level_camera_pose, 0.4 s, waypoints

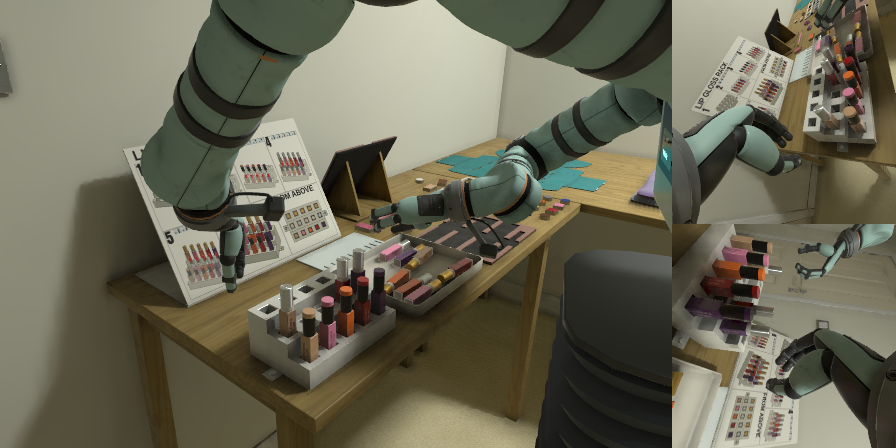R 84 311 768, -47 58 67, -88 -29 -37, 21, tips 13 22 105, 18 56 105, 3 57 105. L -131 292 557, 0 100 0, 6 0 -100, 21, tips 13 -22 104, 18 -56 105, 4 -56 105. Base. Camera 466, 0 37 93, 100 0 0
R521578442453558567412471463021t500500500i500500500m500500500 L467573389500600500506500400021t500500500i500500500m500500500 B500500500

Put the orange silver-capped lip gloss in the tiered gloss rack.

R528585449470580553406466499022i499500500 L467573389500600500506500400022
